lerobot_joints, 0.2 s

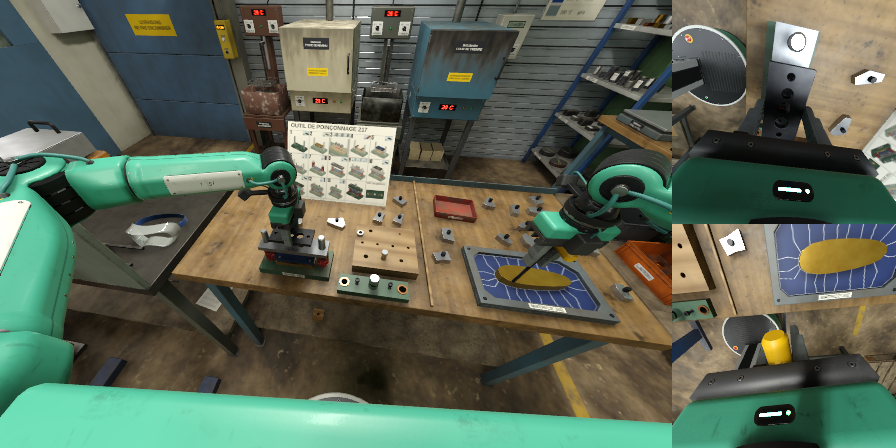R joints 104 82 -98 124 -85 94 -137, 437 -412 217, 0 0 -100, -2 -100 0, 19. L joints 92 39 -97 108 -90 84 -27, 547 148 148, -1 0 -100, 100 -10 -1, 56. Torso joints 685. Base. Head 3 46. Camera 136 3 617, 69 4 -72, 5 -100 0
{"right_j1.pos": 104.5, "right_j2.pos": 82.0, "right_j3.pos": -98.3, "right_j4.pos": 123.9, "right_j5.pos": -85.1, "right_j6.pos": 93.6, "right_j7.pos": -137.1, "right_grip.pos": 17, "left_j1.pos": 92.2, "left_j2.pos": 39.0, "left_j3.pos": -96.8, "left_j4.pos": 108.1, "left_j5.pos": -89.8, "left_j6.pos": 84.3, "left_j7.pos": -26.7, "left_grip.pos": 51, "t1.pos": 685.2, "forward.pos": 0.0, "left.pos": 0.0, "turn_left.pos": 0.0, "pan.pos": 2.9, "tilt.pos": 45.7}

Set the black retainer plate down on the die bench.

{"right_j1.pos": 104.5, "right_j2.pos": 82.0, "right_j3.pos": -98.3, "right_j4.pos": 124.1, "right_j5.pos": -85.1, "right_j6.pos": 93.6, "right_j7.pos": -137.0, "right_grip.pos": 10, "left_j1.pos": 94.2, "left_j2.pos": 41.4, "left_j3.pos": -95.4, "left_j4.pos": 109.2, "left_j5.pos": -87.6, "left_j6.pos": 86.4, "left_j7.pos": -28.2, "left_grip.pos": 42, "t1.pos": 685.5, "forward.pos": 0.0, "left.pos": 0.1, "turn_left.pos": 0.0, "pan.pos": 3.0, "tilt.pos": 45.7}
